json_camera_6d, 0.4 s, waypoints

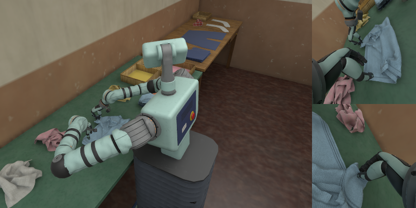R -393 97 1505, -4 80 60, -100 -4 -1, 0, tips 11 29 105, 17 41 105, 5 41 105. L -385 179 1303, -1 80 60, 9 60 -79, 34, tips 13 -16 104, 18 -63 105, 4 -63 105. Base. Camera 1016, 2 -80 -60
{"right": {"position": [-0.393, 0.097, 1.505], "rotation": [-0.016, 0.605, -0.796, -0.999, -0.042, -0.012], "gripper": 0.000, "thumb": [0.011, 0.029, 0.105], "index": [0.017, 0.041, 0.105], "middle": [0.005, 0.041, 0.105]}, "left": {"position": [-0.385, 0.179, 1.303], "rotation": [0.996, -0.042, 0.078, 0.087, 0.602, -0.794], "gripper": 0.034, "thumb": [0.013, -0.016, 0.104], "index": [0.018, -0.063, 0.105], "middle": [0.004, -0.063, 0.105]}, "base": [0.000, 0.000, 0.000]}

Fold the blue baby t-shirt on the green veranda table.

{"right": {"position": [-0.374, 0.087, 1.484], "rotation": [-0.227, 0.588, -0.777, -0.972, -0.187, 0.143], "gripper": 0.000, "thumb": [0.017, 0.063, 0.089], "index": [0.015, 0.021, 0.094], "middle": [0.005, 0.031, 0.100]}, "left": {"position": [-0.385, 0.179, 1.303], "rotation": [0.996, -0.042, 0.078, 0.087, 0.602, -0.794], "gripper": 0.033, "thumb": [0.013, -0.016, 0.104], "index": [0.018, -0.062, 0.105], "middle": [0.004, -0.062, 0.105]}, "base": [0.000, 0.000, 0.000]}
